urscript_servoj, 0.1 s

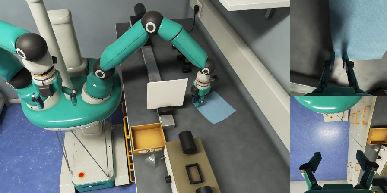R joints -49 27 78 -13 90 51, 367 50 269, 0 0 -100, 0 100 0, 96. L joints 66 18 94 -10 51 -130, 226 634 16, 0 0 -100, 93 36 0, 22. Torso joints 535. Camera 872 263 823, -66 11 -74, 16 99 1
servoj([-0.8536, 0.4695, 1.3677, -0.2269, 1.5731, 0.8839]) # right
rq_move(0) # right
servoj([1.1594, 0.3056, 1.6325, -0.1719, 0.8896, -2.2752]) # left
rq_move(197) # left
set_torso([0.535])

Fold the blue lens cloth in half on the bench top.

servoj([-0.8540, 0.4705, 1.3659, -0.2269, 1.5741, 0.8841]) # right
servoj([1.1583, 0.3104, 1.6304, -0.1729, 0.8884, -2.2731]) # left
rq_move(215) # left
